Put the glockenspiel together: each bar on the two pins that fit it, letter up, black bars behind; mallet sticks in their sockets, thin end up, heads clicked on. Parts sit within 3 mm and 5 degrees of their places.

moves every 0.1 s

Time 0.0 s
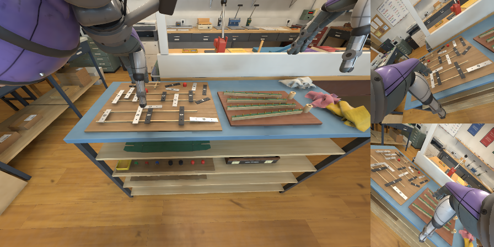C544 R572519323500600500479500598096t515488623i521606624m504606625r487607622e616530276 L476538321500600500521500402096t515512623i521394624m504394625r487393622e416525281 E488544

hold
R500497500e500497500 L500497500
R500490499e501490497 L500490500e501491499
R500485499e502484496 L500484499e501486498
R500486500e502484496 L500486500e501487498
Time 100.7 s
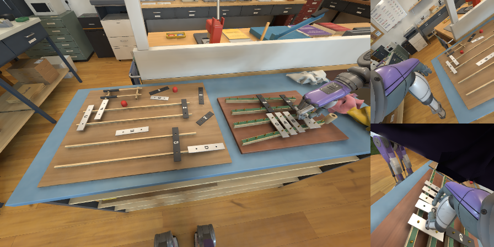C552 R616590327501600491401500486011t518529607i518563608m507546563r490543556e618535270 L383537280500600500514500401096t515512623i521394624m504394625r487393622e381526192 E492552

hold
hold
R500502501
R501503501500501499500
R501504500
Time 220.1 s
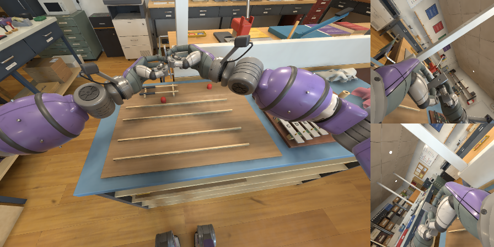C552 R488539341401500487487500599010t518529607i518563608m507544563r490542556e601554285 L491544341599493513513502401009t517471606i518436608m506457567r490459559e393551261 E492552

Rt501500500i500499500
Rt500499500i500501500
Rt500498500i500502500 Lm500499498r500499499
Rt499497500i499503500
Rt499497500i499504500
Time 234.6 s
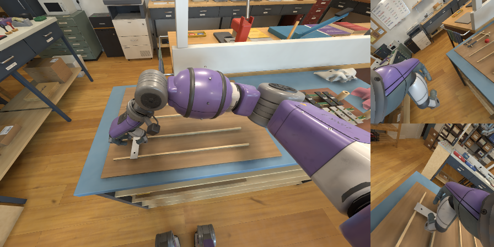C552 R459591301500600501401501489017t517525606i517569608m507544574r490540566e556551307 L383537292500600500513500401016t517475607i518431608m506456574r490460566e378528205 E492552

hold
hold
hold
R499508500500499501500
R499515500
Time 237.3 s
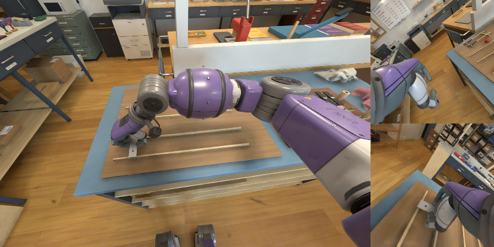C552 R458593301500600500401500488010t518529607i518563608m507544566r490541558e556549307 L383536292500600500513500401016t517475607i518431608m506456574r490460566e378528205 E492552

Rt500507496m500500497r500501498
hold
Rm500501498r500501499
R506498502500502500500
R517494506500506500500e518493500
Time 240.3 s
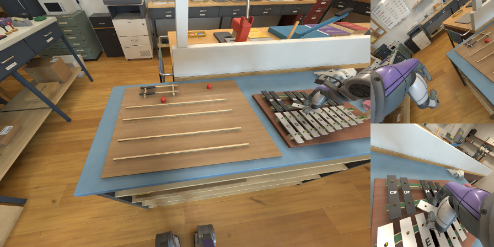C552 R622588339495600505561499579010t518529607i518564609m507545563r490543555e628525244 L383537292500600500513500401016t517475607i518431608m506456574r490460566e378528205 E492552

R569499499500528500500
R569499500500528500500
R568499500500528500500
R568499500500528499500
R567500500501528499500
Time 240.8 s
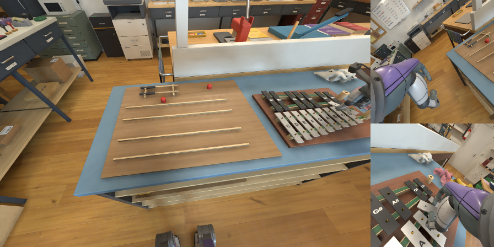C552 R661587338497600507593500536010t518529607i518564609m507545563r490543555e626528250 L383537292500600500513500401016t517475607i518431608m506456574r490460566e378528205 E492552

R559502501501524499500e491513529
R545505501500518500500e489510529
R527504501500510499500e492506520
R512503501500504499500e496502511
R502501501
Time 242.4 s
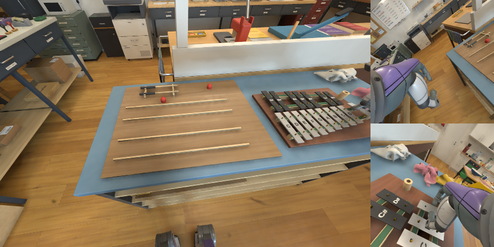C552 R678590338500600509599499513010t518529607i518564609m507545563r490543555e623533261 L383536292500600500513500401016t517475607i518431608m506456574r490460566e378528205 E492552

R501503499
R501504499
R500506500
R500507500
R500506500
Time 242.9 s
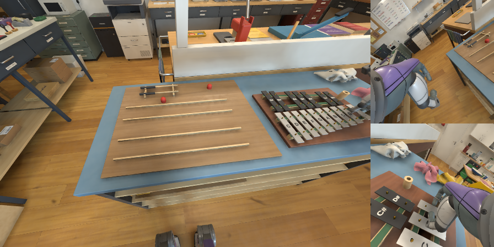C552 R679593337500600509599499513010t518529607i518564609m507545563r490543555e622533262 L383536292500600500513500401016t517475607i518431608m506456574r490460566e378528205 E492552

R500504500501501500500
R500502500
hold
hold
R501498499
R500495499
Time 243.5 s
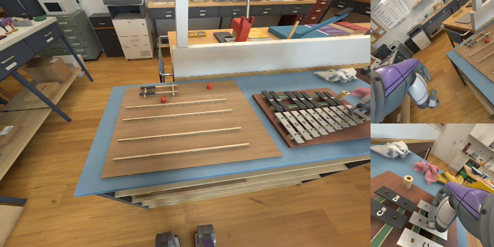C552 R679593337500600509599499512010t518529607i518563609m507545563r490543555e622534261 L383536292500600500513500401016t517475607i518431608m506456574r490460566e378528205 E492552

R500492499
R500491500
R501489500
R500487499
R500490499
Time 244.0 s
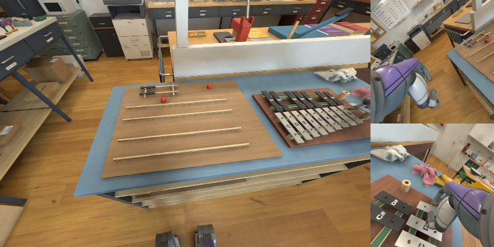C552 R679588337500600509599499512010t518529607i518563609m507545563r490543555e623532261 L383536292500600500513500401016t517475607i518431608m506456574r490460566e378528205 E492552

hold
hold
hold
R494488501
R485475501500499502500
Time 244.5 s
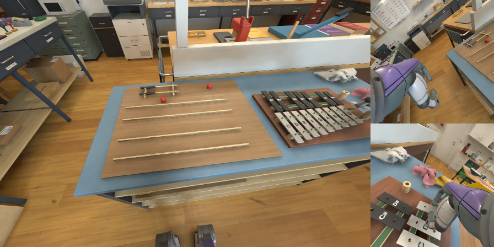C552 R677584337500600509599499512010t518529607i518563609m507545563r490543555e623532260 L383536292500600500513500401016t517475607i518431608m506456574r490460566e377528205 E492552

R467471502504494506500
R450477502508489511500
R439482502510486514500
R434484503511486515500
R434486504510487515500
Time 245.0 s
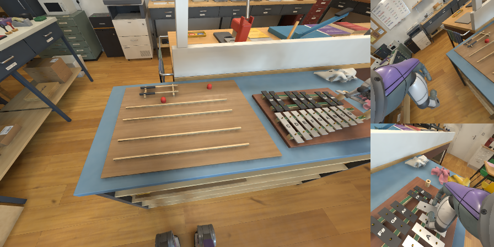C552 R649574339479595522594514532010t518529607i518563609m507545563r490543555e627526246 L383536292500600500513500401016t517475607i518431608m506456574r490460566e378528205 E492552

R433487504510487515500
R433487504510486514500
R432487504510486514500
R433486504510486515500e501499491
R432486504510486515500e501502494
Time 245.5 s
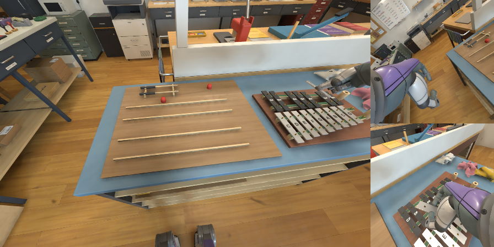C552 R615566342452583529579527556010t518529607i518563609m507545563r490543555e628523239 L383536292500600500513500401016t517475607i518431608m506456574r490460566e378528205 E492552

R433487504510487515500
R432487504510487515500 L502500501500500499500
R433488503510487514500 L510502507500500493500
R433488502510486514500 L520502514502500486500
R432488502511486515500 L532504523503500478500
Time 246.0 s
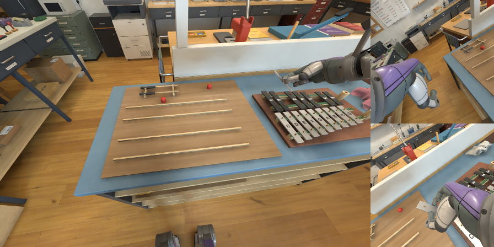C552 R583560343430565529559531574010t518529607i518563609m507545563r490543555e628524240 L387537295509600501513500401016t517475607i518431608m506456574r490460566e377527207 E492552

R432487501511486515500 L541506528504500471500
R433487500510487514500 L547508532504500467500
R432487499510486514500 L551509534505500464500
R432488499510486514500 L552509535506500464500
R432488499510487514500 L554510536506499463500
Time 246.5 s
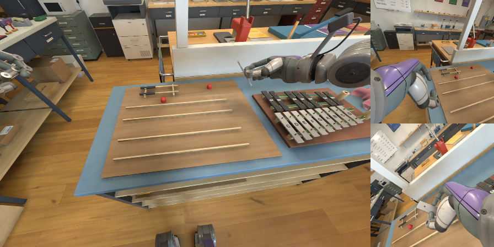C552 R545552343410539518529526592010t518529607i518563609m507545563r490543555e627527250 L416540312565575508512500401016t517475607i518431608m506456574r490460566e377526213 E492552

R432487499510487514500 L555510536505500463500
R436488499510487514500e486512538 L552510534505500464500
R451491499508490511500e487511530 L539508526504499473500
R469494499505494507500e491509519 L524506517503498482500
R481496499503497504500e493507513 L516503510502499488500
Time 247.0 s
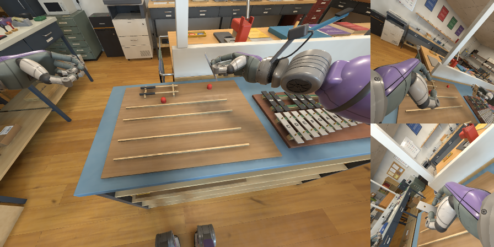C552 R521547342403521506510517598010t518529607i518563609m507545563r490543555e621534265 L436543325591539511512499401016t517475607i518431608m506456574r490460566e377526223 E492552

R482496499503497504500 L516504509502499490500
R482496501503497504500 L516503510502499490500
R481497501503496504500 L517503510502500490500
R481497500503496504500 L516504510501500490500
R478496500503496505500 L520504510501500489500
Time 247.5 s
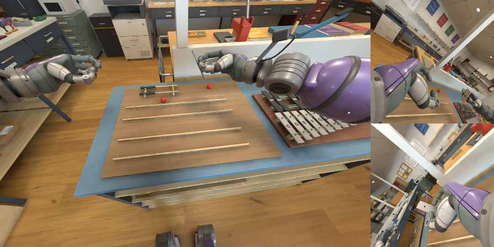C552 R510544342401514500502512599010t518529607i518563609m507545563r490543555e617538272 L445544331597521512513500401016t517475607i518431608m506456574r490460566e377529230 E492552

R475495500504495505500 L524504511501500488500
R471494500505494506500 L527505511502500487500
R471494500505495506500 L527503512502500488500
R469495500504495506500 L532504511501499490500
R465493500505494507500 L544502512e513522527
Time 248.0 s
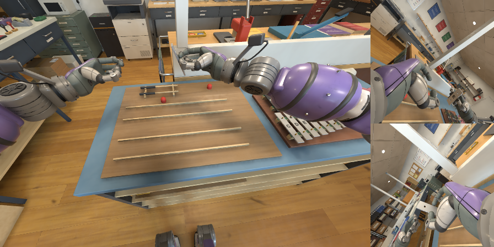C552 R494541341400504491491504600010t518529607i518563609m507545563r490543555e608547281 L461545336599501513513499401016t517475607i518431608m506456574r490460566e381545239 E492552

R469494500504494506500 L549501510e514513531
R483497500 L544499508e511502529
R495499499501499501500 L531500504e507496521
L515500501e503495510
L503500500500500500500e501497503
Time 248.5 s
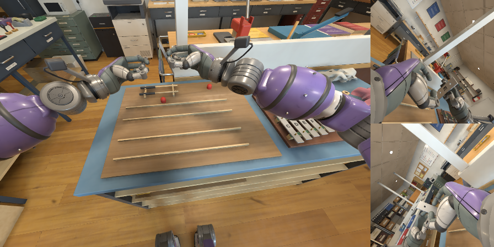C552 R488540341401500487487500599010t518529607i518563609m507545563r490543555e602551286 L477545339599501513513500401016t517475607i518431608m506456574r490460566e386547251 E492552

Le500499500
L499501500
hold
hold
L504502500501500494500
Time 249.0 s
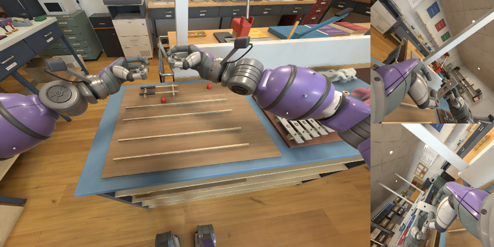C552 R488540341401500487487500599010t518529607i518563609m507545563r490543555e602551286 L477545339599500513513500401016t517475607i518431608m506456574r490460566e386547251 E492552

L507504500502500487500
L507508500502500483500
L506507501502499483500
L506507501502499483500
L505506500503499484500
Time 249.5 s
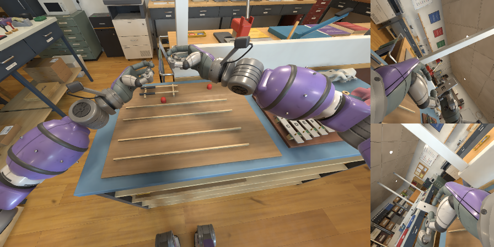C552 R488540341401500487487500599010t518529607i518563609m507545563r490543555e602551286 L480547339595472512513500401016t517475607i518431608m506456574r490460566e399575247 E492552

L503505500502499489500
hold
hold
hold
hold
Le495495501
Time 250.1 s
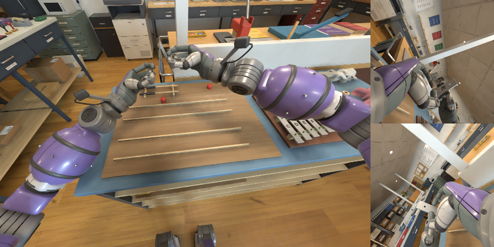C552 R488540341401500487487500599010t518529607i518563609m507545563r490543555e602551286 L480548339593466513514500401016t517475607i518431608m506456574r490460566e407584245 E492552

hold
Le492492502
hold
Le493492502
hold
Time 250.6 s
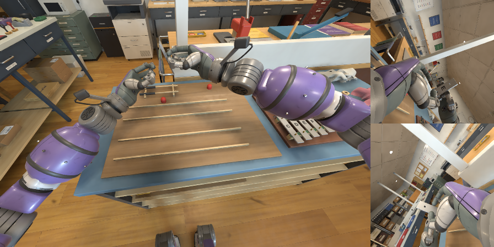C552 R488540341401500487487500599010t518529607i518563609m507545563r490543555e602551286 L481548339593466513514500401016t517475607i518431608m506456574r490460566e404581246 E492552

hold
hold
L512496502
L523492504
L526490504
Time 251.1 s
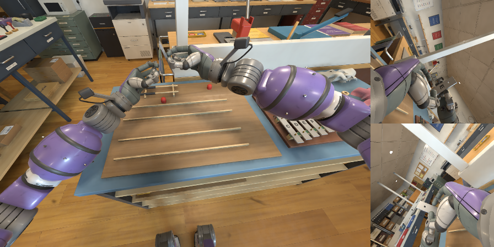C552 R488540341401500487487500599010t518529607i518563609m507545563r490543555e602551286 L485546340593466513514500401016t517475607i518431608m506456574r490460566e405580249 E492552

L520492503
R500500500 L515494502
L512496501
L507498501
hold
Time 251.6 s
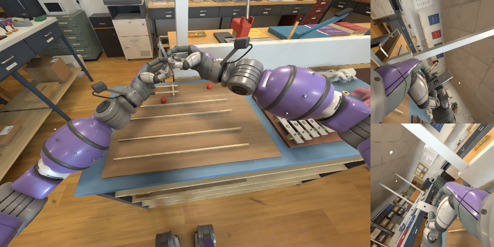C552 R488540341401500487487500599010t518529607i518563609m507545563r490543555e602551286 L492544341593466513514500401016t517475607i518431608m506456574r490460566e408579254 E492552

hold
hold
Lt500495500i500505500
hold
Li500505500
Lt500498500i500500499
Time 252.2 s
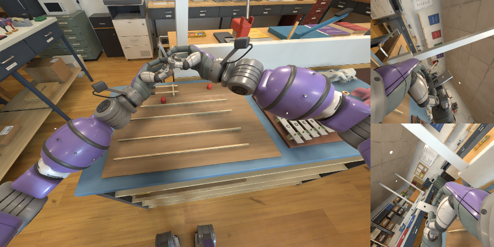C552 R488540341401500487487500599010t518529607i518563609m507545563r490543555e602551286 L492544341593466513514500401010t517471607i517435608m506456574r490460566e408579254 E492552

Lt500502499i500502499
Lt500499498i501505498m500500498r500500498
Lt500496497i501507497m500500497r500500497
Li501507497m500500497r500500497
Lt501494498i501508497m500500497r500500497
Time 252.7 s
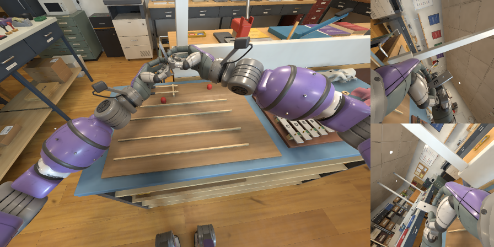C552 R488540341401500487487500599010t518529607i518563609m507545563r490543555e602551286 L492544341593466513514500401010t517471606i518436608m506456571r490460563e408579254 E492552

Lm500500497r500500497
Lm500500497r500500497
Lm500500497r500500497
hold
Rt499503499i500496498 Lm500500497r500499497
Rt499500500i500499500
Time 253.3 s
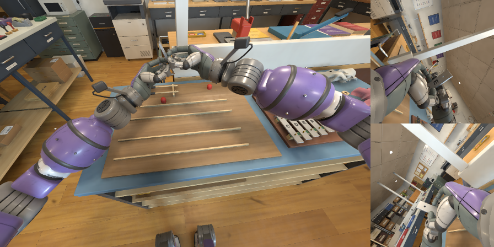C552 R488540341401500487487500599010t518529607i518563609m507545563r490543555e602551286 L492544341593466513514500401010t517471606i518436608m506456566r490459558e408579254 E492552

Rt500499500i500501500
Rt500498500i500502500 Lm500499498r500499499
Rt500497501i500503500
Rt499496500i499505500m500499503r500499503
Rt499498499i499504499m500500506r500497506
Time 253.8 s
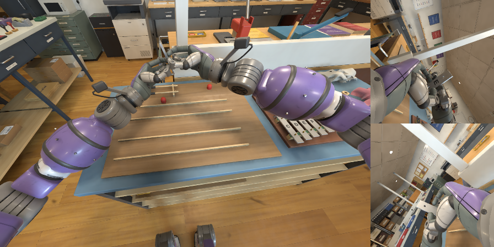C552 R488540341401500487487500599015t518526608i518567609m507545564r490543556e602551286 L493544341593466513514500401010t518471607i518436608m506455563r490458556e408579254 E492552

Rm500500506r500497506
Rm500500506r500498506
Rm500499505r500500505
hold
Rm500500502
